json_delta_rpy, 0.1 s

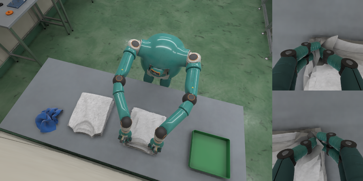R 740 -104 58, 31 0 -95, 0 -100 0, 0, tips 0 -8 145, 12 6 146, -12 6 146. L 742 118 59, 31 0 -95, 0 -100 0, 0, tips 0 6 144, 12 -2 145, -12 -7 147. Base. Camera 914 26 1218, -45 -13 -88, -29 96 1

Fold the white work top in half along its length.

{"right": {"position": {"x": 3.1, "y": -0.1, "z": -1.1}, "rotation": {"roll": -0.1, "pitch": -0.3, "yaw": 0.0}}, "left": {"position": {"x": 2.2, "y": 0.4, "z": -0.7}, "rotation": {"roll": -0.1, "pitch": -0.2, "yaw": 0.0}}}
